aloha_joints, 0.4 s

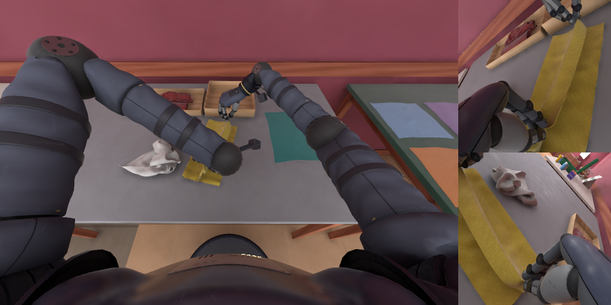R joints 72 7 -59 42 98 -78 -75, 641 9 63, 4 13 -99, -18 98 12, 0, tips 15 39 125, 24 49 125, 7 50 126, -10 43 56, -22 42 51. L joints 104 11 -117 126 66 -100 144, 407 72 63, 3 13 -99, -87 -49 -9, 0, tips 14 -37 125, 24 -49 125, 6 -51 126, -10 -43 56, -22 -41 51. Torso joints 620. Base. Head 0 54. Camera 123 0 522, 58 0 -81, 0 -100 0
[1.815, 0.187, -2.037, 2.199, 1.161, -1.750, 2.509, 0.00, 0.014, -0.037, 0.125, 0.024, -0.049, 0.125, 0.006, -0.051, 0.126, -0.010, -0.043, 0.056, -0.022, -0.041, 0.051, 1.260, 0.126, -1.028, 0.736, 1.713, -1.367, -1.314, 0.00, 0.015, 0.039, 0.125, 0.024, 0.049, 0.125, 0.007, 0.050, 0.126, -0.010, 0.043, 0.056, -0.022, 0.042, 0.051, 0.620, 0.000, 0.000, 0.000, -0.001, 0.950]

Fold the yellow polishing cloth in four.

[1.795, 0.131, -2.059, 2.163, 1.166, -1.754, 2.549, 0.00, 0.016, -0.052, 0.121, 0.022, -0.042, 0.122, 0.006, -0.043, 0.122, -0.010, -0.043, 0.056, -0.021, -0.042, 0.052, 1.239, 0.136, -1.022, 0.730, 1.717, -1.367, -1.349, 0.00, 0.016, 0.053, 0.121, 0.022, 0.042, 0.123, 0.006, 0.044, 0.123, -0.010, 0.043, 0.056, -0.021, 0.042, 0.051, 0.620, 0.000, 0.000, 0.000, -0.001, 0.949]
